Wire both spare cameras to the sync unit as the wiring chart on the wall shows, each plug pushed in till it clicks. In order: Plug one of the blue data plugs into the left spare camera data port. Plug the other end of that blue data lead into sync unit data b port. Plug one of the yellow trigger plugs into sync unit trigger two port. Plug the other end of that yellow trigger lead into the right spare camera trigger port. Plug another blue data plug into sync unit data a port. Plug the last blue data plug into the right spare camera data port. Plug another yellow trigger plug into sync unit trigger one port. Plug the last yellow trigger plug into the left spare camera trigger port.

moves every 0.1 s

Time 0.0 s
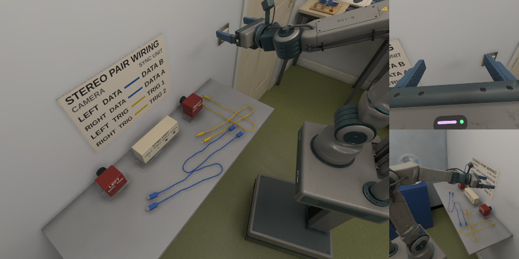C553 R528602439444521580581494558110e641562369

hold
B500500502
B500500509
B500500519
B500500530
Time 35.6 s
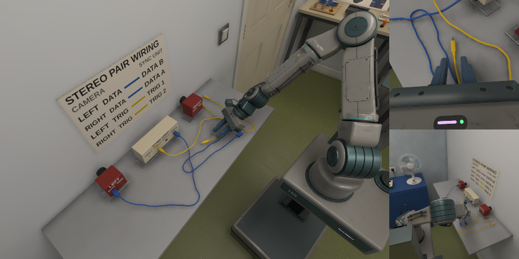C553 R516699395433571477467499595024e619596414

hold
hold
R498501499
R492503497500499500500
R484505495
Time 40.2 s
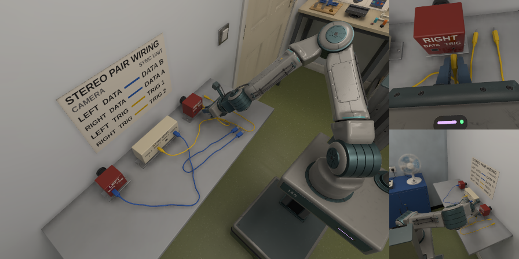C553 R505696429445570545563500578012e610608422

R495499504e497504502
R494500504
R492499506
R490499507
R490499507
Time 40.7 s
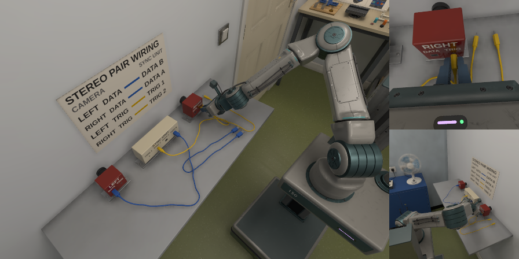C553 R503696431445571544563500578012e608609422

R489499508
R491499506
R492499505
R494499504
R497499502
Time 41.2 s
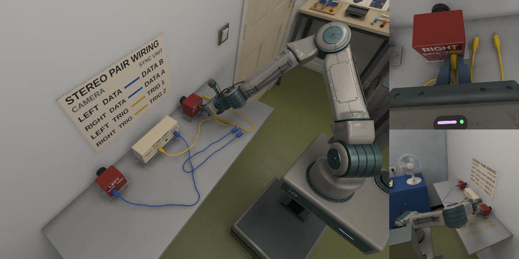C553 R502696431446572544563500578012e607608422

R499499500
R501499499
R502499499
hold
hold
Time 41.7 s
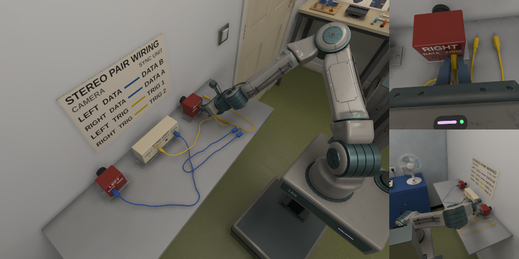C553 R502696431445570545562500578012e608609422

R502499498500501500512
hold
R501499499
Re502503502
R504498497501502500500
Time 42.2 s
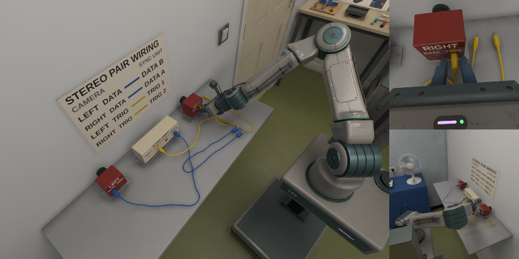C553 R503696431445570545564500577024e608609422

R511494492501507500500
R517491486501512500500
R522490481501516500500e492488491
R524490478502518500500e488488490
R524492477502519500500e482488488
